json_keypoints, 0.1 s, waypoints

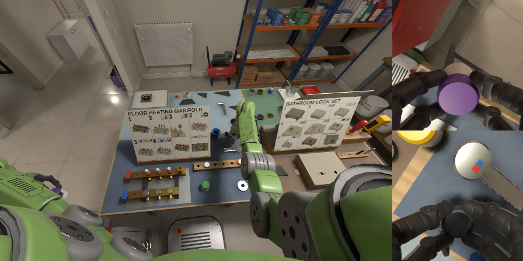R 579 -298 72, 1 0 -100, -63 78 -1, 9, tips 19 -12 145, 18 13 145, -18 11 145, -18 -12 145. L 300 557 209, 0 0 -100, 86 51 0, 21, tips 18 19 145, 18 -18 145, -18 -17 145, -18 18 145. Base. Head -6 54. Camera 107 -7 844, 58 -6 -81, -10 -99 0
{"right": {"points": [577.6, -297.7, 192.3, 588.0, -309.1, 72.4, 569.9, -286.7, 72.2], "thumb": [18.9, -11.5, 144.7], "index": [18.4, 13.3, 145.1], "middle": [-18.4, 11.0, 144.9], "ring": [-18.4, -12.2, 145.2]}, "left": {"points": [300.8, 556.9, 328.5, 318.1, 567.5, 208.4, 282.5, 546.2, 208.6], "thumb": [18.2, 19.2, 145.4], "index": [18.4, -18.3, 145.1], "middle": [-18.4, -17.2, 145.0], "ring": [-18.4, 17.9, 145.2]}, "base": [0.0, 0.0, 0.000], "head": [-0.100, 0.950]}

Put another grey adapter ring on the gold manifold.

{"right": {"points": [496.8, -235.0, 216.0, 504.0, -242.4, 96.1, 490.2, -227.9, 96.0], "thumb": [18.4, -7.1, 143.3], "index": [18.4, 5.3, 142.0], "middle": [-18.4, 3.4, 141.7], "ring": [-18.4, -3.6, 141.9]}, "left": {"points": [300.0, 558.7, 328.4, 311.2, 564.4, 208.3, 289.0, 550.9, 208.4], "thumb": [16.3, 1.2, 137.5], "index": [27.4, 6.7, 133.1], "middle": [-9.4, 5.9, 134.0], "ring": [-9.4, -6.1, 134.2]}, "base": [0.1, 0.2, 0.000], "head": [-0.091, 0.946]}
